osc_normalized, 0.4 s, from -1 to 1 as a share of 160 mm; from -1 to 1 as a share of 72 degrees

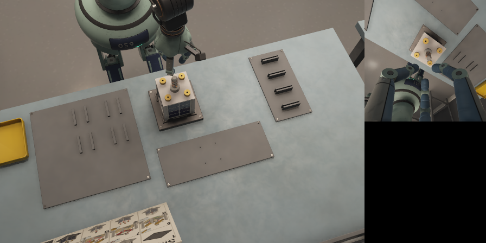R 368 84 240, -2 0 -100, 5 -100 0, 32, tips 0 -24 147, 21 12 147, -21 12 147. Base. Camera 934 -64 1136, -39 12 -91, 29 96 0

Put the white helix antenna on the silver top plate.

[-0.076, 0.009, 0.146, 0.000, 0.000, 0.000, 0.55, 0.000, 0.000, 0.000, 0.000, 0.000, 0.000, 0.000, 0.000, 0.000, 0.000, 0.000, 0.000]
